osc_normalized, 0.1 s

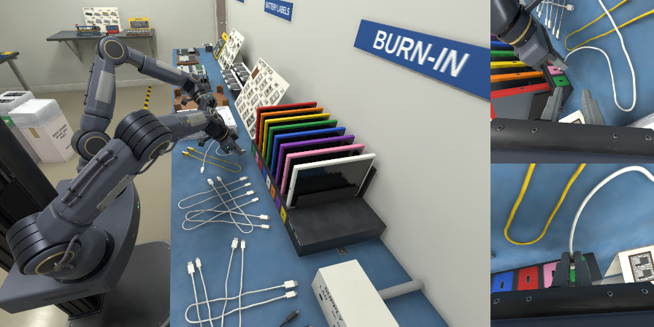R 601 155 42, 57 12 -81, 1 99 14, 7. L 537 289 110, 41 -71 -57, -28 49 -82, 28. Base. Camera 432 -585 607, 20 74 -64, 97 -24 1

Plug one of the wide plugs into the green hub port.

[0.040, 0.012, -0.011, -0.045, 0.001, 0.002, 0.92, 0.000, 0.000, 0.000, 0.000, 0.000, 0.000, 0.48, 0.000, 0.000, 0.000]
